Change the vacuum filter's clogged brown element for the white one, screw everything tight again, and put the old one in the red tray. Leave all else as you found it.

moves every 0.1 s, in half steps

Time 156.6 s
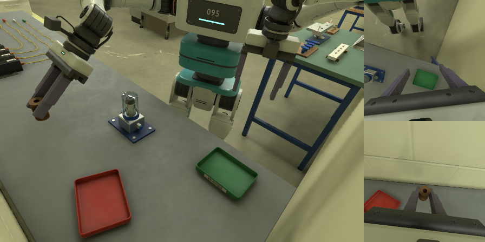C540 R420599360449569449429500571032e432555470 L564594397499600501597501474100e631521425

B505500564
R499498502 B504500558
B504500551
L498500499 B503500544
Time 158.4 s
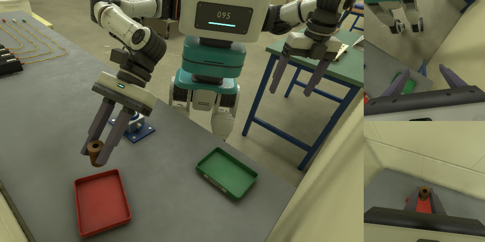C540 R460602332463569438414500551032e446556438 L591594401500600501600500499100e650521447

R493576501
R492586498
R490588497
R493586501
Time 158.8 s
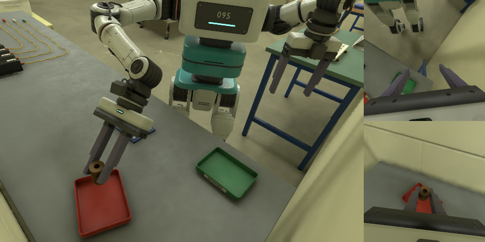C540 R458620331463569438414500551032e445564437 L591594401500600501600500499100e650521447

R494582503
R495572502
R496562500
R499546502
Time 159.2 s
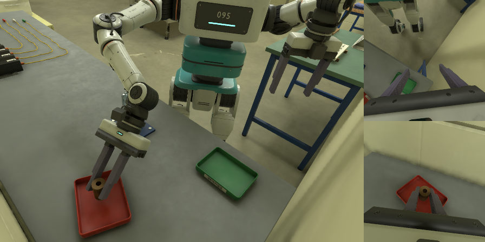C540 R457636332463569438414500551032e446572437 L591594401500600501600500499100e650521447

R499526502
R500510500
hold
hold
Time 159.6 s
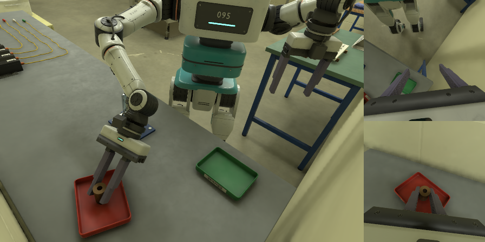C540 R457640332463569438414500551032e447574437 L591594401500600501600500499100e650521447

hold
R499500502500500500534
hold
R500500500
hold
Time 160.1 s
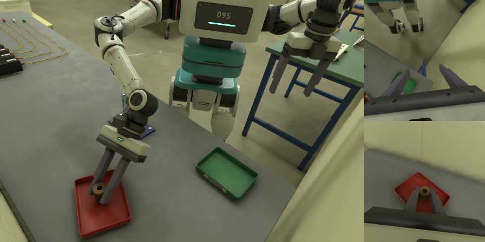C540 R457640332463569438414500551032e447574437 L591594401500600501600500499100e650521447

hold
hold
hold
hold
R503492506
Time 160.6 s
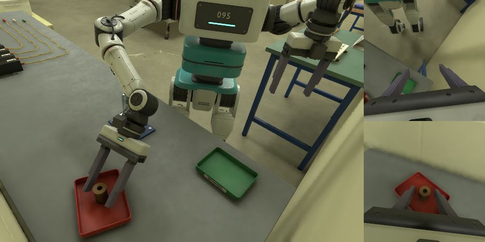C540 R457640332463569438414500551066e447574437 L591594401500600501600500499100e650521447

R511480518
R518458533
R527434550
R527418559500500500524
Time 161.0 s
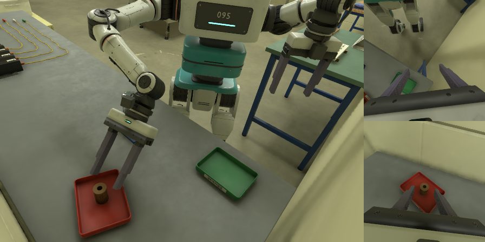C540 R461629340463569438414500551066e442569440 L591594401500600501600500499100e650521447

R522412558
R515422547
R507442533
R502466522
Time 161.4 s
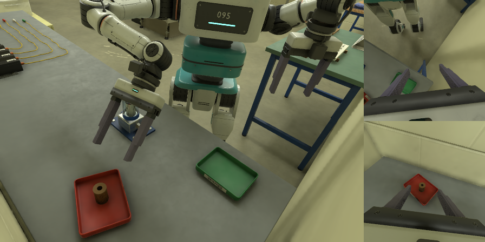C540 R464614350463569437414500551090e436561444 L591594401500600501600501499100e650521447

R500486509
hold
hold
hold
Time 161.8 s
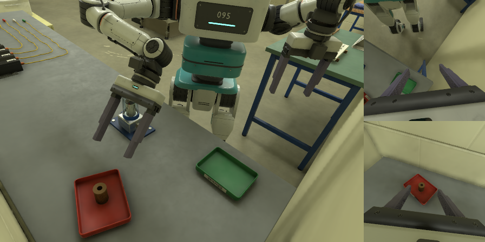C540 R464613350463569438414500551090e435560445 L591594401500600501600500499100e650521447

hold
hold
hold
hold
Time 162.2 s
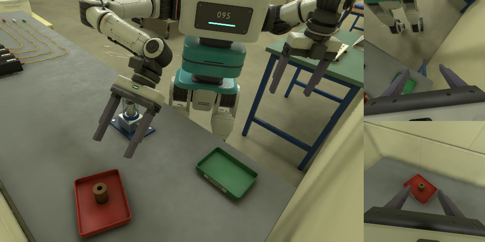C540 R464613350463569438414500551090e435560445 L591594401500600501600500499100e650521447

hold
hold
hold
hold
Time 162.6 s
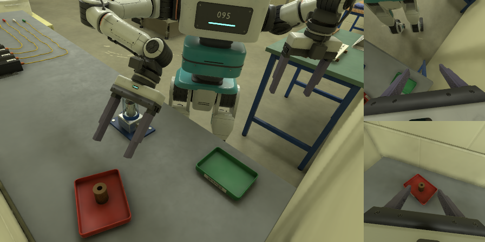C540 R464613350463569438414500551090e435560445 L591594401500600501600500499100e650521447

done
